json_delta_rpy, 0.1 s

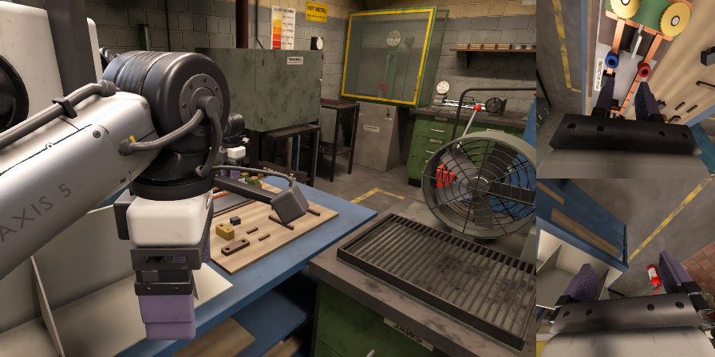R 346 -357 298, 0 0 -100, 0 -100 0, 94. L 341 434 109, -1 0 -100, 75 -66 0, 34. Base. Camera 411 -615 510, 5 93 -37, 100 -5 3

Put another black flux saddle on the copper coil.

{"left": {"position": {"x": 11.4, "y": -5.7, "z": -1.6}, "rotation": {"roll": -0.1, "pitch": 0.0, "yaw": 3.0}}}
